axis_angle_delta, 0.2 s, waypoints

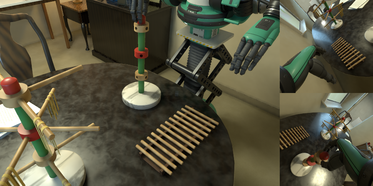R 524 72 385, 1 -2 -100, 91 42 0, 36, tips 15 22 124, 24 72 125, 7 72 125, -10 40 61, -21 39 55. L 411 444 313, 0 0 -100, -100 0 0, 96, tips 15 12 123, 21 -106 124, 4 -106 125, -13 -107 122, -28 -104 102. Base. Camera 1019 674 627, -50 -61 -61, -78 63 0

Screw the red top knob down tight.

right position: 0.1 0.0 0.0; rotation: 0.00 0.01 1.00 50.9; gripper: 3.6; thumb: 0.0 0.0 0.0; index: 0.0 0.0 0.0; middle: 0.0 0.0 0.0; ring: 0.0 0.0 0.3; little: 0.0 0.0 0.3
left position: 0.0 0.0 0.0
base: 0.0 0.0 0.0
